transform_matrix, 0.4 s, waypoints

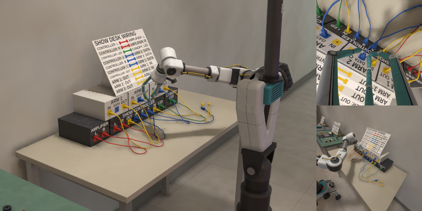R 741 -272 164, 51 -12 -85, 5 99 -11, 20, tips 0 -35 199, 6 4 199, -6 3 200. Base. Camera -568 1484 940, 54 -76 -35, -81 -58 1
matrix: -0.861 0.050 0.506 0.741 -0.011 0.993 -0.117 -0.272 -0.508 -0.106 -0.855 0.164; gripper: 0.020; thumb: 0.000 -0.035 0.199; index: 0.006 0.004 0.199; middle: -0.006 0.003 0.200
base: 0.000 0.000 0.000

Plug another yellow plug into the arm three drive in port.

matrix: -0.809 0.403 0.428 0.717 0.297 0.908 -0.294 -0.433 -0.507 -0.111 -0.855 0.156; thumb: 0.000 -0.036 0.199; index: 0.006 0.003 0.199; middle: -0.005 0.003 0.199
